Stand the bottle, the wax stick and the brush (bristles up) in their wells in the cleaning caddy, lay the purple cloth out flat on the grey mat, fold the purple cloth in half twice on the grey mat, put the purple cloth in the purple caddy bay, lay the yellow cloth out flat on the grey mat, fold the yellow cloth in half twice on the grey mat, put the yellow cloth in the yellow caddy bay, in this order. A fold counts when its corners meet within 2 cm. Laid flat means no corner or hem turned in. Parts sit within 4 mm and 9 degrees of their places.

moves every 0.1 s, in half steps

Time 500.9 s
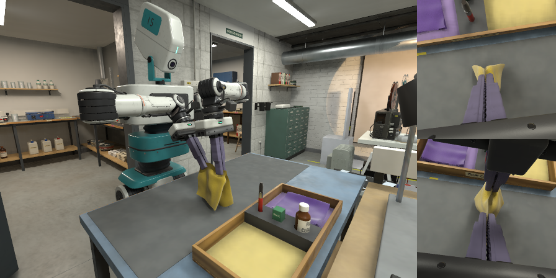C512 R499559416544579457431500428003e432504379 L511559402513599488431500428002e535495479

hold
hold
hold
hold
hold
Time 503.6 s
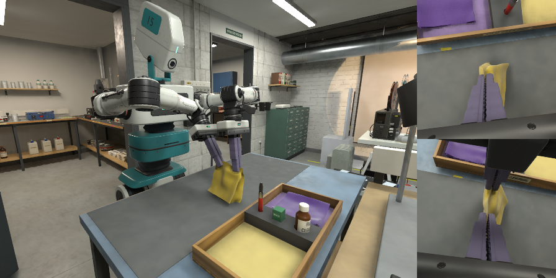C512 R514564432539579452431492429003e457497397 L526563419507598482431492428002e552498500

R516510515496500502500 L519510515497500503500
R514508514496498502500 L516510515497500503500
R513508513 L513510513497500503500
R508506509499500502500 L508506509
R505504504 L505504504
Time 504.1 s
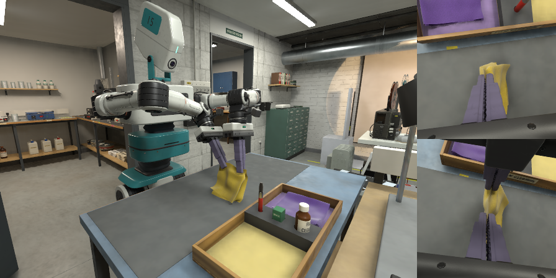C512 R518566436538578451431489428003e461499402 L530566422505598480431488428002e556501506

R502502501
hold
hold
R502500501 L502500501499500502500
R503502503499500502500 L503502503495500503500
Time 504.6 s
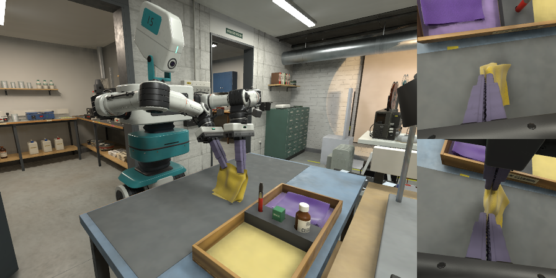C512 R518567436538578450431488429003e462499403 L531566423504598479432487428002e556501507

R503504505 L505504507492500506500
R506504508497500503500 L506504508491500508500
R510506510 L506506508488500511500
R510506510497500503500 L508508509487500513500
R511508509497500503500 L510510510486500514500
